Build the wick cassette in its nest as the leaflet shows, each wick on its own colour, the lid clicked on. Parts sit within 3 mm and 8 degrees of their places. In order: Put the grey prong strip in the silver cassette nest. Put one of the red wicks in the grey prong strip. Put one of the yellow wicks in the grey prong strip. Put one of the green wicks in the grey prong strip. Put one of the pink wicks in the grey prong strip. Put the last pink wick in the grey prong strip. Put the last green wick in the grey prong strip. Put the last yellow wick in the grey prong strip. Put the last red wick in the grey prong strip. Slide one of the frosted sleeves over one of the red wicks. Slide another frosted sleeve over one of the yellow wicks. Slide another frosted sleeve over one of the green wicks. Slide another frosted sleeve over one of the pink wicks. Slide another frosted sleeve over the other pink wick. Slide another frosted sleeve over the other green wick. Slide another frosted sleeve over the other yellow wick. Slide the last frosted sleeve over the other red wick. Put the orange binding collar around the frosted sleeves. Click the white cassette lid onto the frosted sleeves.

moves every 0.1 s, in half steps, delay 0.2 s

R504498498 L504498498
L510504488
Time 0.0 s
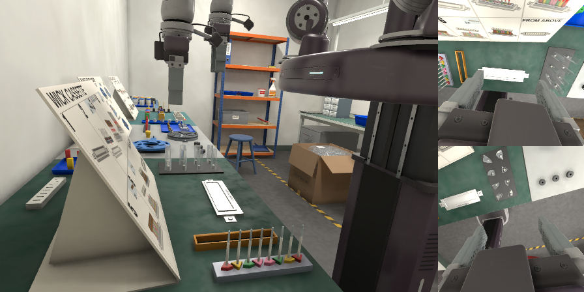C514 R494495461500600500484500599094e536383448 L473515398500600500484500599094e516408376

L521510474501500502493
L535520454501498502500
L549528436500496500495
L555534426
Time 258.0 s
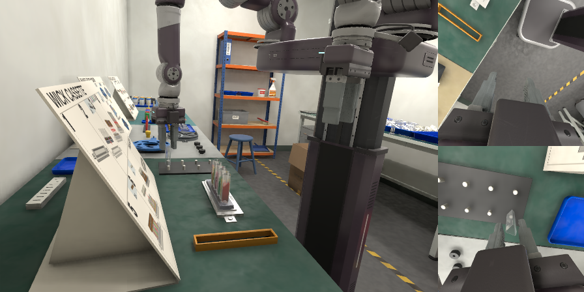C514 R458557453500600499417500444027e465430455 L555517373500600500575500566050e565391381

hold
R502498499500500500497
hold
R503498501500500500497
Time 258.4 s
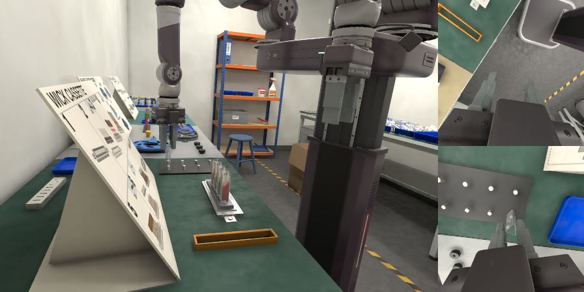C514 R458557453500600499417500444019e465430455 L555517373500600500575500566050e565391381

hold
R501498502500500500497
hold
hold
hold
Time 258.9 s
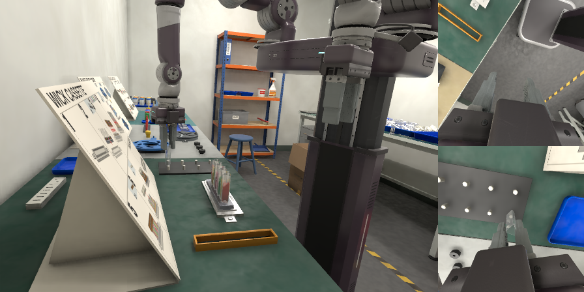C514 R458557453500600500417500444018e465430455 L555517373500600500575500566050e565391381

R503492501
R503486501
R503476501
R507468501
R530458497498502501500
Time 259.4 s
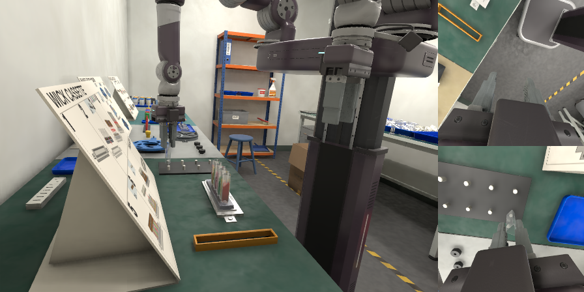C514 R458555453500600500417500444018e465428456 L555517373500600500575500566050e565391381

R558452492500506500500
R577450476500512500500
R584452462500514500500
R583454451500516500500
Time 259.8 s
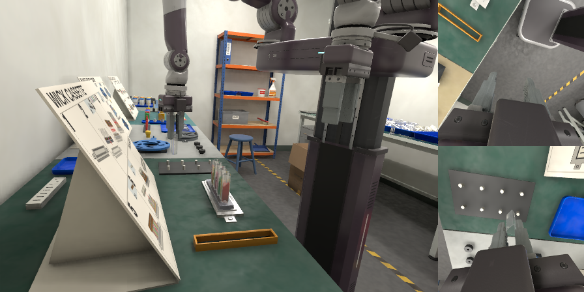C514 R468545451500600499415499448018e470418452 L554517373500600500575500566050e565391381

R579458444501518497500
R572468434501520497500
R561476424499520498500
R553484417499522498500
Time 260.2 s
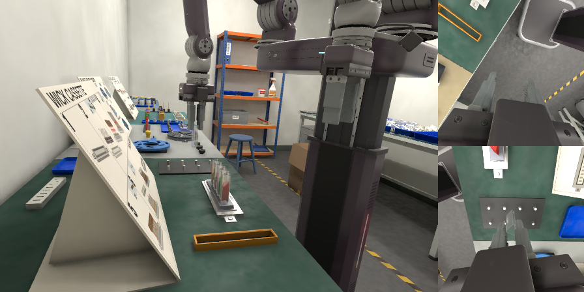C514 R484536439499600500409499459018e483409438 L555517373500600500575500566050e565391381

R545490414499522498500
R537496424499516498500
R526500439497508499500
R519502453498504501500
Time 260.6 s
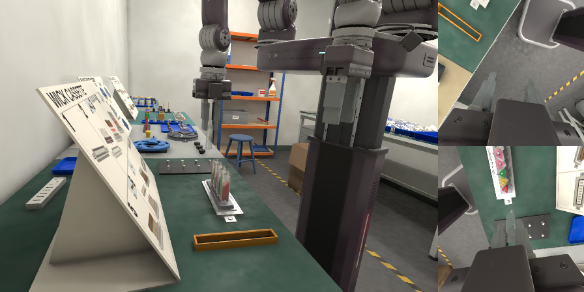C514 R494534421500600500404500472018e496407425 L555517373500600500575500566050e565391381

R515506466
R508510480
R505510496
hold
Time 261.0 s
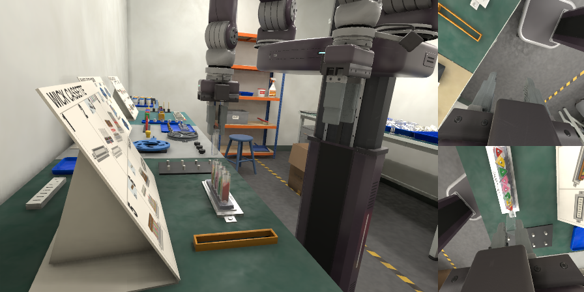C514 R497535413500600500403500474018e501409420 L555517373500600500575500566050e565391381

hold
hold
hold
R499502503
R497504504
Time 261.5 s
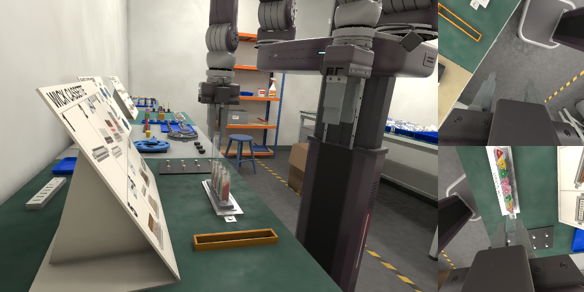C514 R497536413500600500403500474018e501409420 L555517373500600500575500566050e565391381

R497504504
R499504503
R499506503
R501506502
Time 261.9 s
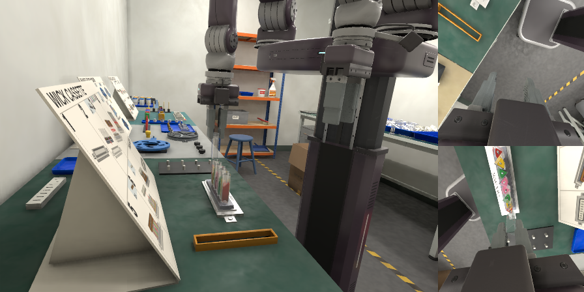C514 R496537413500600500403500474018e500410420 L555517373500600500575500566050e565391381

R502508504
R504510503
R503510501
R502508499
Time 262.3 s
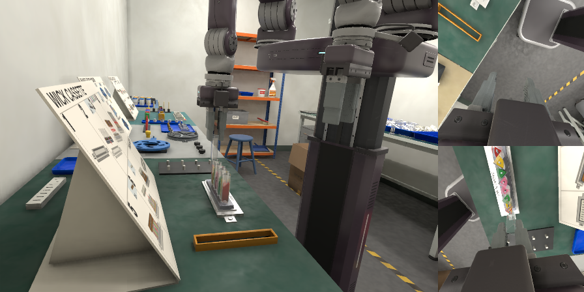C514 R496539413500600500403499474018e500413419 L555517373500600500575500566050e565391381

R503506501
R504506503
hold
hold
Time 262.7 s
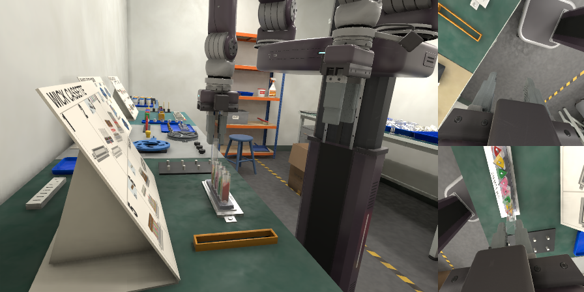C514 R496541413500600500403499474018e500414418 L555517373500600500575500566050e565391381

hold
hold
hold
R499498503
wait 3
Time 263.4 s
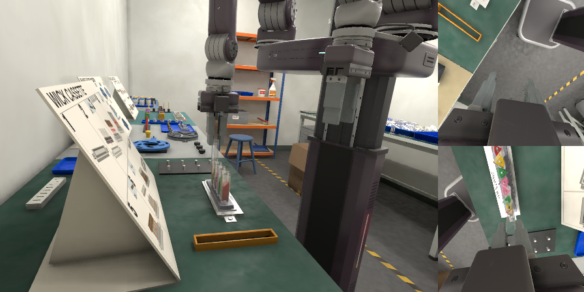C514 R496541413500600500403499474018e500414418 L555517373500600500575500566050e565391381

hold
R503500501
hold
R500502500
hold
R500500500
hold
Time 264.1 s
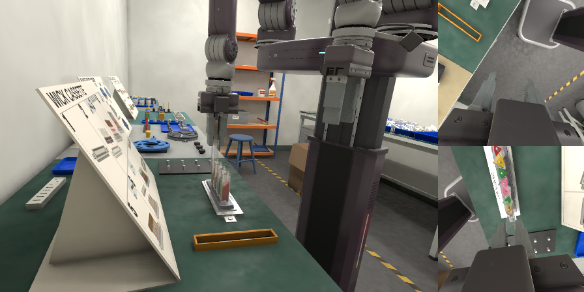C514 R496542413500600500403499474018e500415418 L555517373500600500575500566050e565391381

hold
hold
hold
R503498501
hold
hold
hold
R503498501
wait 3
R502498504
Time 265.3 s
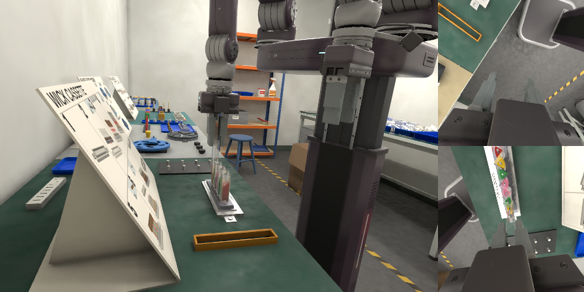C514 R497542413499600500403499474018e500415418 L555517373500600500575500566050e565391381

hold
R502500504
hold
hold
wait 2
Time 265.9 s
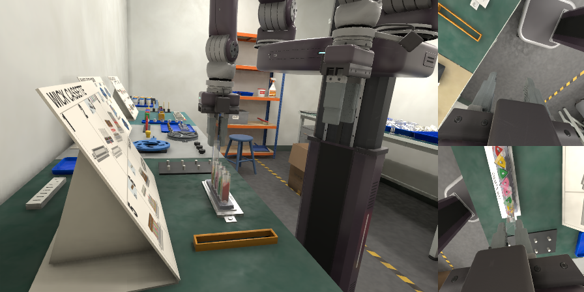C514 R497542413499600500403499474018e500415418 L555517373500600500575500566050e565391381

R501500502
hold
R501500502
hold
hold
R500500500
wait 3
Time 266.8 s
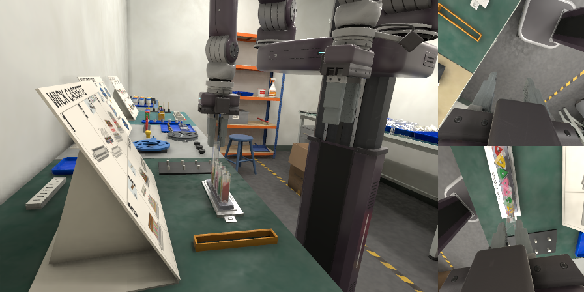C514 R497542413500600500403499474018e500415418 L555517373500600500575500566050e565391381

R500500500
hold
R501500502
R501502502
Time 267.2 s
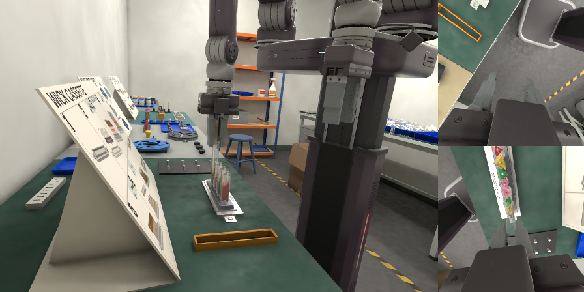C514 R497543413500600500403499474018e500416418 L555517373500600500575500566050e565391381

hold
R500502500
hold
hold
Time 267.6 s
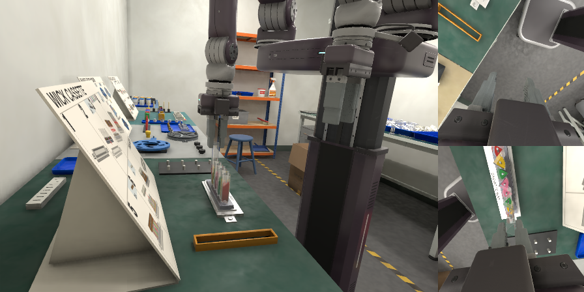C514 R497543413500600500403499474018e500416418 L555517373500600500575500566050e565391381

hold
R501504502
R503510501
R501514502
R501514502
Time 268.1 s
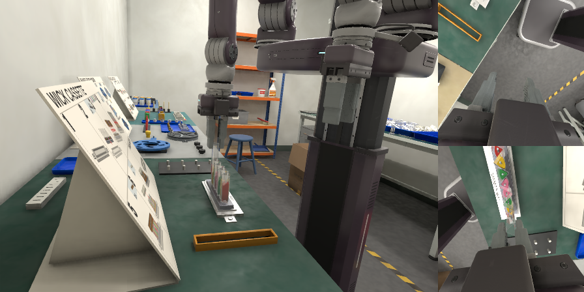C514 R497544413500600500403499474018e500418417 L555517373500600500575500566050e565391381

R501514502
R501514502
R501514502
R501516502
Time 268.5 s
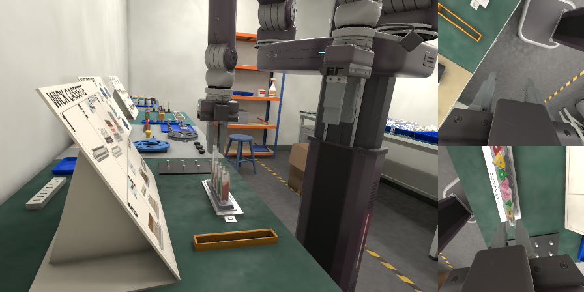C514 R497547413500600500403499474018e499420417 L555517373500600500575500566050e565391381

R501516502
R501516502
R501512502
R501508502
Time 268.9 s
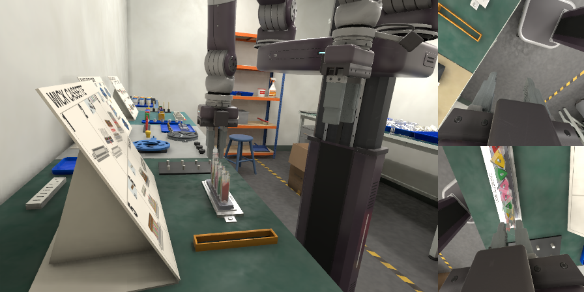C514 R497551413500600500403500474018e498424416 L555517373500600500575500566050e565391381

R501504502
R501504502
R501506502
R500506500
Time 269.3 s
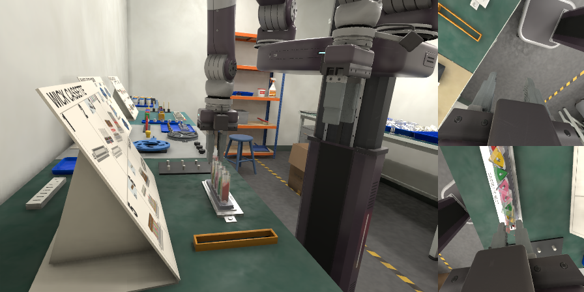C514 R497553413500600500403499474018e498426415 L555517373500600500575500566050e565391381

hold
hold
hold
R501500502500502500507
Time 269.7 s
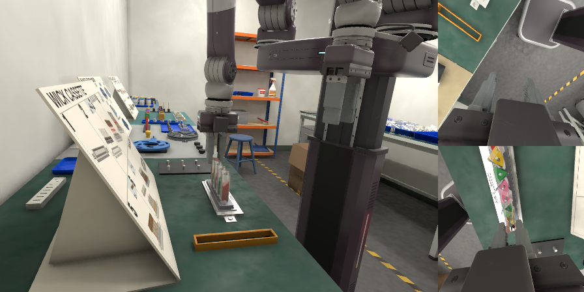C514 R497554413500600500403500474018e498427415 L555517373500600500575500566050e565391381

hold
hold
hold
hold
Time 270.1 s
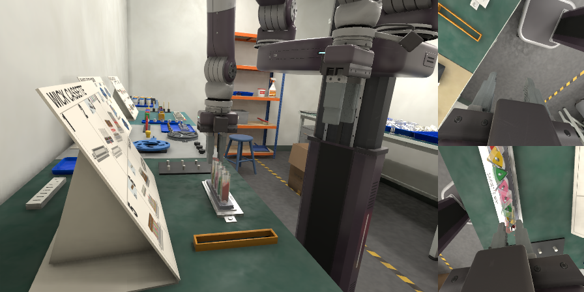C514 R497554413500600500403500475018e498427415 L555517373500600500575500566050e565391381

hold
R501500502
hold
hold
hold
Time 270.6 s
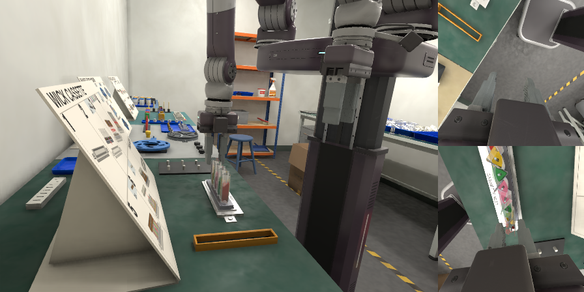C514 R497554413500600500403500475025e498427415 L555517373500600500575500566050e565391381

R501490502 L490508498500492500500
R501480502 L479518494500482500503
R501472502 L468528489500472500500
R499466507500500500505e503484505 L457536485500466500495e465538488
R484458536e477460527 L453540485498462501500e466544490
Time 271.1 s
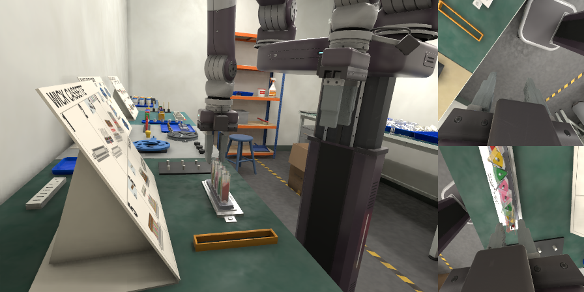C514 R497551413500600500403500475025e499423416 L552520372500600500569500572053e561395379

R469454569 L455538484498460501500
R449466583 L455538484498460501500
R436484582500500500507 L454540482498460501500
R428492581 L453540481499462503500
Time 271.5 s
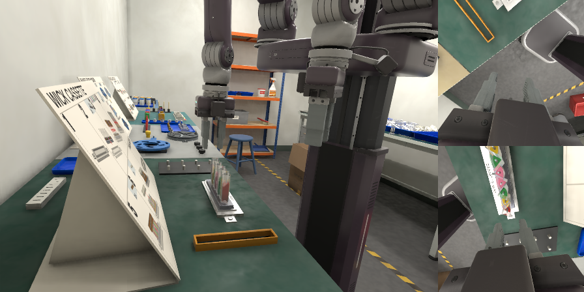C514 R492543422500600499403499475030e490415425 L542528368501600500546500589048e554404376

R428492581500500500505 L453540481501462502503
R430490581 L455540480500460500500
R433490577 L455540482498460501495
R444492563 L455540482499462503500
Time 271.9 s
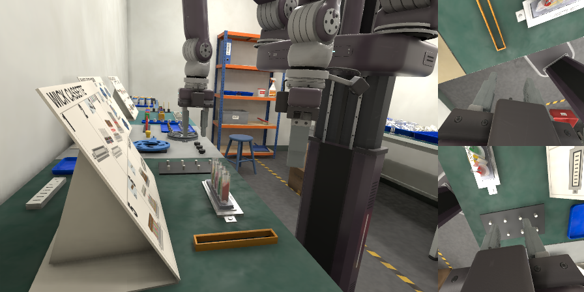C514 R477541439500600498403500475042e476413443 L532538363501600500519499598051e547414373

R459494544 L455540482499462503500
R476496523503500501500 L454542478498468501500
R490496507503500501505 L454544478498476501500
L454544478499482503500
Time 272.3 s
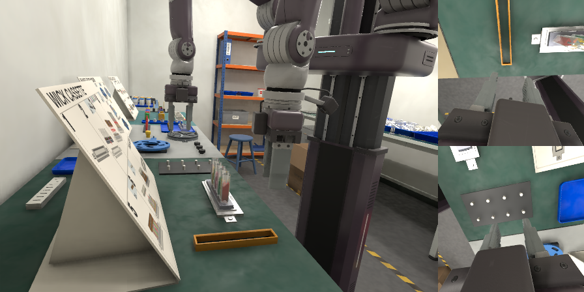C514 R466540451500600499403500475042e471413454 L522547359501600500490500600046e541425371

R499498498500500500497 L456542479499486503503
L464538482499490503500
R503498501500500500500 L473532486499494503496
L486524494
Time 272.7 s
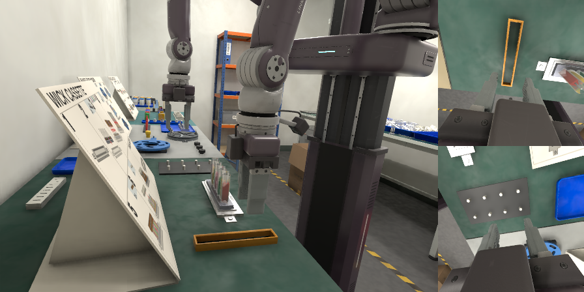C514 R465540451500600499403500475044e472413454 L513555355501600500478500598049e537434370

L497516499
L502506499500500500500
L502500499
hold
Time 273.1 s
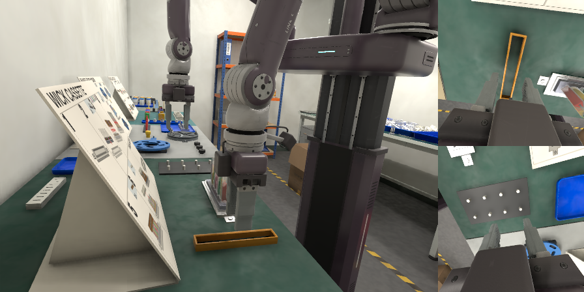C514 R465540451500600499403500475044e472413454 L509561353500600500476500597045e535441369

hold
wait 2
R504498500
hold
hold
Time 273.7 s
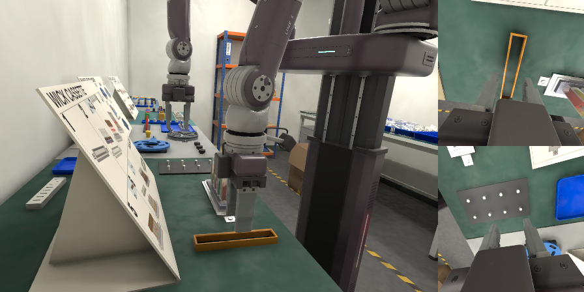C514 R466540451500600499403500475044e472413453 L509562353501600500476500597045e535442369

hold
L504508503500500500503
L504518503500498500495
R502500499 L506528504
L507530501
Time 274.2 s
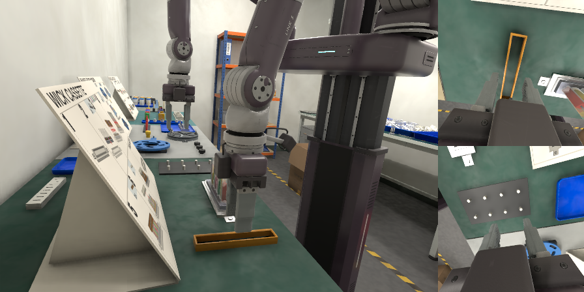C514 R466540451500600499403500475044e472413453 L509563354501600500475500597046e535443369

L504526500
L502520499
L500512500499500503500
R503498501 L502508499499500503503
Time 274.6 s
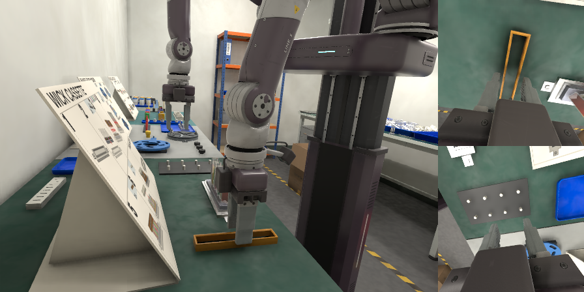C514 R466540450500600499403500475044e472413453 L510569354501600500475500597040e535448369

hold
L503500501500500500495
hold
hold
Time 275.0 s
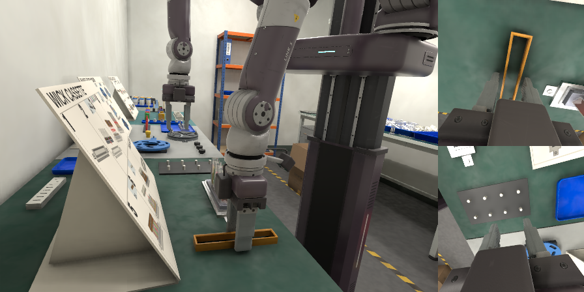C514 R466540450500600499403500475044e472413453 L510571353500600500475500597043e535450368

hold
hold
L500498500500500500495
hold
L503498501500500500495
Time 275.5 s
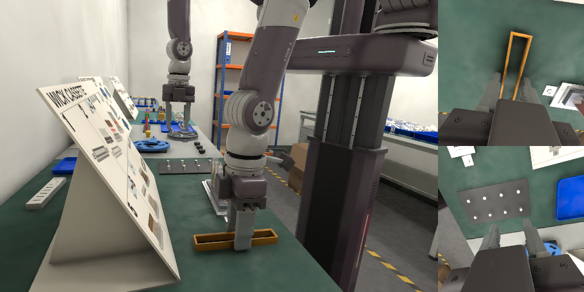C514 R466540450500600499403500475044e472413453 L510571354500600500475500597032e535450369

hold
L503498501500500500495
hold
hold
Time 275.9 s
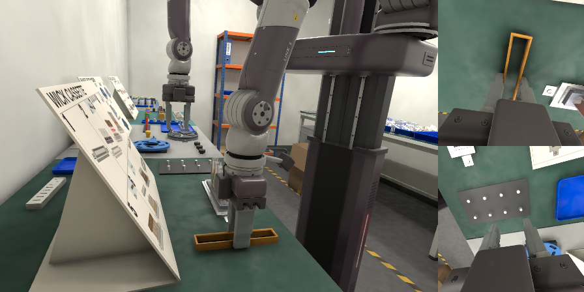C514 R466540450500600499403500475044e472413453 L510571354500600500475500597028e535450369

hold
L502490499
L503480501
L503468501500504500500
L501460502500512500500
L501460502500522500500
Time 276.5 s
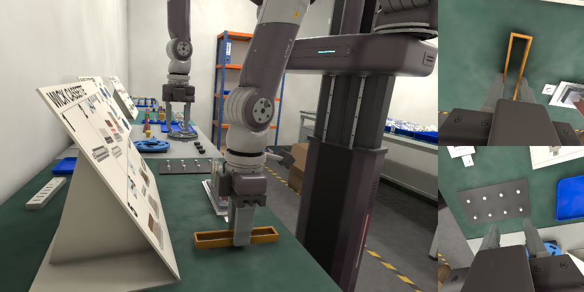C514 R466540450500600499403500475044e472413453 L510569354500600500475500597028e535448369

L502464504500530500500
L502466504500534500500
L502464504500536500500
L502464504500536500500
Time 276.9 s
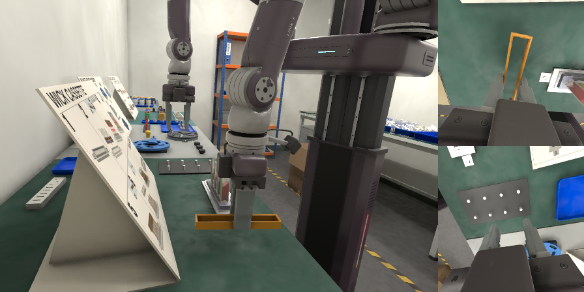C514 R466540450500600499403500475044e472413453 L510560354500600499492501600028e536439369

L502464504502536499500
L502470508502536499500
L500476513500534500500
L498482519500534500500
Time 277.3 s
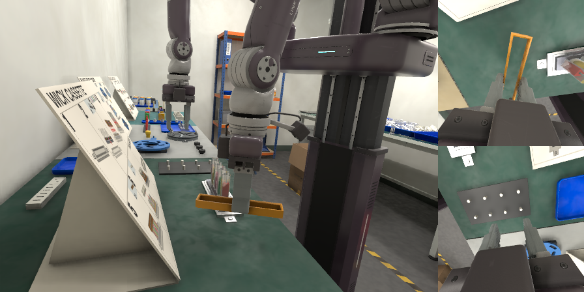C514 R466540450500600499403500475044e472413453 L510553355500600500519500598028e536432370

L494482521500536500500
L496484524500536500500
L496482524500536500500
L498484523500534500500
